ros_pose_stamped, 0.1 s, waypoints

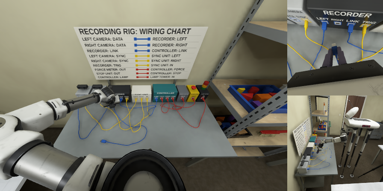R 712 234 94, 39 14 -91, 34 -94 0, 16. Base. Head 0 46. Camera 251 0 672, 70 0 -72, 0 -100 0
pose: {position: {x: 0.7125, y: 0.2338, z: 0.0940}, orientation: {x: -0.963, y: -0.169, z: -0.207, w: 0.037}}
gripper: {position: 0.0158}
base: {forward: 0.0000, left: 0.0000, turn_left: 0.000}
head: {pan: 0.000, tilt: 0.798}

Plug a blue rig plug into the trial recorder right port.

pose: {position: {x: 0.7469, y: 0.2438, z: 0.0778}, orientation: {x: -0.977, y: -0.031, z: -0.212, w: 0.007}}
gripper: {position: 0.0005}
base: {forward: 0.0001, left: 0.0005, turn_left: 0.000}
head: {pan: 0.002, tilt: 0.798}
